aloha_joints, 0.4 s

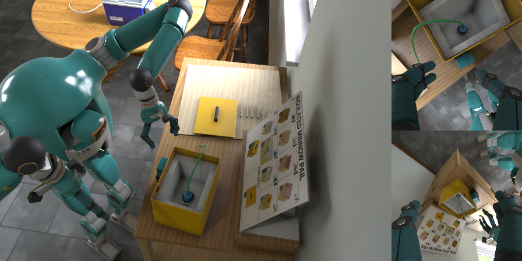R joints 95 75 -42 103 117 -102 -99, 404 -206 1223, 11 29 -95, -94 35 0, 126, tips 0 -75 146, 12 74 147, -12 74 147. L joints 120 69 -92 134 -85 71 -19, 366 129 1059, 29 -4 -96, -31 -95 -5, 73, tips 0 46 145, 12 -45 147, -12 -45 147. Torso joints 483. Base. Camera 834 -400 1942, -34 54 -77, 84 54 0
[2.094, 1.198, -1.607, 2.333, -1.483, 1.245, -0.327, 0.58, 0.000, 0.046, 0.145, 0.012, -0.045, 0.147, -0.012, -0.045, 0.147, 1.661, 1.315, -0.740, 1.804, 2.042, -1.786, -1.735, 1.00, 0.000, -0.075, 0.146, 0.012, 0.074, 0.147, -0.012, 0.074, 0.147, 0.483, 0.000, 0.000, 0.000]

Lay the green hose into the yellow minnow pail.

[2.020, 1.344, -1.575, 2.253, -1.356, 1.248, -0.892, 0.59, 0.000, 0.046, 0.145, 0.012, -0.045, 0.146, -0.012, -0.045, 0.146, 1.662, 1.315, -0.740, 1.804, 2.042, -1.787, -1.735, 1.00, 0.000, -0.075, 0.146, 0.012, 0.074, 0.147, -0.012, 0.074, 0.147, 0.483, 0.000, 0.000, 0.000]
